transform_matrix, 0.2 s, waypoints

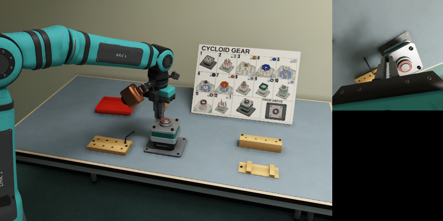R 579 -362 110, 0 0 -100, -39 -92 0, 9. Camera -499 -557 749, 86 14 -49, 15 -99 -1
matrix: 0.919 -0.393 0.001 0.579 -0.393 -0.919 0.000 -0.362 0.001 -0.001 -1.000 0.110; gripper: 0.009

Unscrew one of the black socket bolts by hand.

matrix: 0.993 -0.122 0.000 0.579 -0.122 -0.993 0.002 -0.362 0.000 -0.002 -1.000 0.111; gripper: 0.000
